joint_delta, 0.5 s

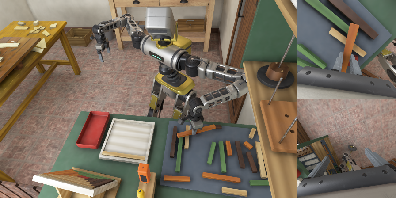R joints 90 120 -76 131 -81 101 -108, 198 -452 175, 0 0 -100, -87 -50 0, 110. L joints 76 107 -89 137 -96 79 -1, 240 387 73, 0 0 -100, -53 -85 0, 21. Torso joints 427. Base. Camera 828 750 1049, -44 -53 -72, -71 70 -8

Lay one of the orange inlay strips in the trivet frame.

R500500499500499499500500 L502238539439486563854491
